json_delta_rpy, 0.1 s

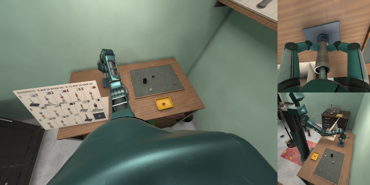R 668 23 900, -1 0 -100, -75 -66 1, 22, tips 0 -21 136, 15 9 135, -17 10 136. Base. Camera 98 -25 1493, 48 -19 -86, -36 -93 0

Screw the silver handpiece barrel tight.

{"arm": {"position": {"x": -0.1, "y": 1.1, "z": 0.0}, "rotation": {"roll": -0.1, "pitch": -0.1, "yaw": -7.6}, "grip": 0.05, "thumb": {"thumb_x": 0.0, "thumb_y": -4.9, "thumb_z": 4.0}, "index": {"index_x": 5.0, "index_y": 3.0, "index_z": 5.0}, "middle": {"middle_x": -6.0, "middle_y": 3.0, "middle_z": 6.0}}}
